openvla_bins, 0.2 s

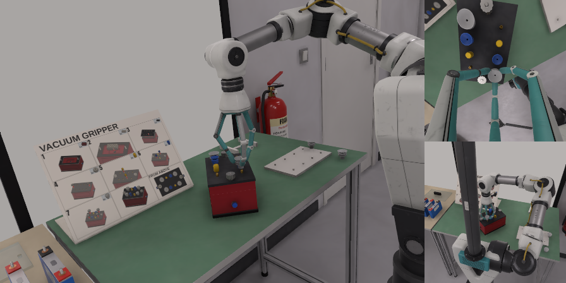R 81 53 943, 12 94 32, 93 0 -36, 25, tips 0 -19 198, 16 9 200, -17 9 199. Base. Camera 517, -13 -94 -33

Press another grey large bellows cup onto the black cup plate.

129 128 129 128 128 128 15 128 128 128 128 128 128 128 128 128 128 128 128
